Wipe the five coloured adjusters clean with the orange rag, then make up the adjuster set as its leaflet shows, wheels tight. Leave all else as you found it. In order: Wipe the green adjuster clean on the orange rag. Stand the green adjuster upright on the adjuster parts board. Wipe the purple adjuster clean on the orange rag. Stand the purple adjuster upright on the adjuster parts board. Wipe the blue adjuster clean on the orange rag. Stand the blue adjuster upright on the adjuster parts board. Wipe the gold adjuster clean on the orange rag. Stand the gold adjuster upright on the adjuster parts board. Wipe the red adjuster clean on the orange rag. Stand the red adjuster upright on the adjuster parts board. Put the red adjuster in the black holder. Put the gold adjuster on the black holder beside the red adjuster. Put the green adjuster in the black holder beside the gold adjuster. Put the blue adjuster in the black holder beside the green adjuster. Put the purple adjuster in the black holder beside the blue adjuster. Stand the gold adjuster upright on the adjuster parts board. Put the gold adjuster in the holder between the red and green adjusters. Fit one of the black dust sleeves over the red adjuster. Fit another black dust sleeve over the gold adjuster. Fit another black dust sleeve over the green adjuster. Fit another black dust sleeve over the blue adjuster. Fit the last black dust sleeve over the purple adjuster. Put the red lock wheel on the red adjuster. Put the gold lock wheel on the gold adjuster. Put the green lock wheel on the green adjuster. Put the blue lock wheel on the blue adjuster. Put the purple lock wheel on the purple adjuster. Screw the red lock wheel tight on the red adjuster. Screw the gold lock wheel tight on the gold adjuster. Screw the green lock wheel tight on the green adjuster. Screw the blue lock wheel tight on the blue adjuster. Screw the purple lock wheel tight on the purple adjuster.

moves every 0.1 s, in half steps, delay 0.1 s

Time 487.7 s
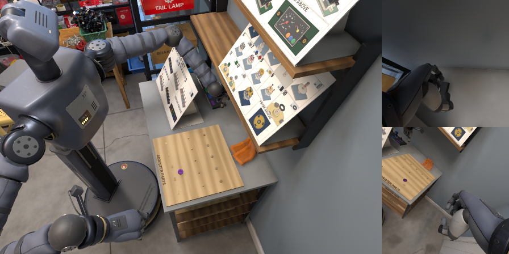C554 R451687290500600501592500538011t517528607i517566608m506543574r490540566l479539560e359665255 L543753463505600500441503419021t516478607i517428608m506457574r490460566l478461560e475660483

L475500382499522502500e523500455
L449500390501522503500e517494466
L430498395499522502500e512496474
L418500399499522502500e512498474
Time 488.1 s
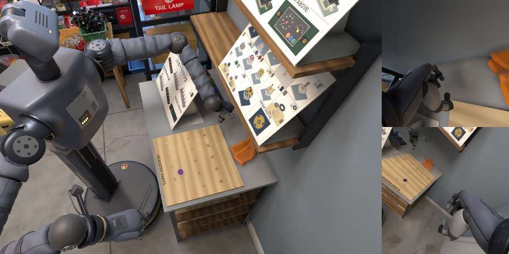C554 R451687290500600500592500539011t517528607i517566608m506543574r490540566l479539560e359665255 L536753438502600500429501429021t516478607i517428608m506457574r490460566l478461560e478660476

Re500500500 L415502400499522502500e513502464
L415504400501524503500e514508456
L414502398501524503500e515510448
L413504400501524503500e515514442
